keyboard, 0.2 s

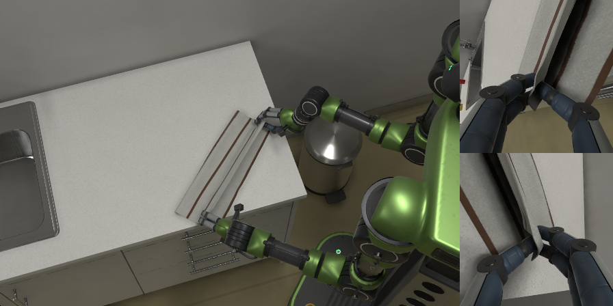R 93 1913 1030, -80 53 27, -36 -80 48, 0, tips 0 -3 146, 12 6 147, -12 4 147. L -88 1912 691, -67 53 53, 60 80 -4, 0, tips 0 6 146, 12 -4 148, -12 -2 147. Camera 1951, -1 90 43, 100 1 0

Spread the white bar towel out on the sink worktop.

R> a4 r5 w2 L> a3 r5 w2
